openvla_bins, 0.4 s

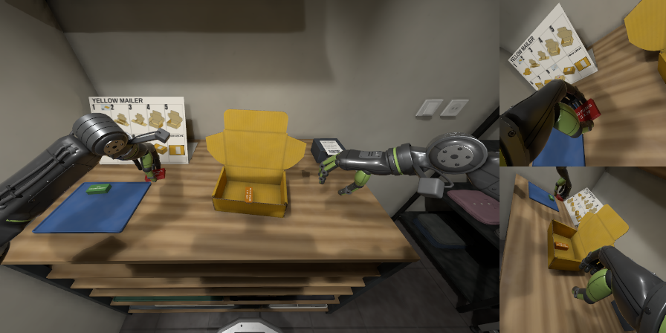R 227 51 456, -21 65 73, -78 -56 28, 40, tips 15 19 124, 21 73 126, 4 74 126, -12 75 122, -28 76 109. L -303 18 534, -1 76 65, 26 63 -74, 34, tips 16 -19 124, 21 -69 125, 3 -68 125, -13 -68 122, -28 -65 109. Base. Head 0 40. Camera 503, 0 -77 -64

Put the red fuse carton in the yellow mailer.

129 128 128 128 128 128 106 128 128 128 128 128 128 128 128 128 128 128 128 128 128 128 212 123 135 127 153 148 52 128 128 128 128 128 128 128 128 128 128 128 128 128 128 128 128 128 128 128 128
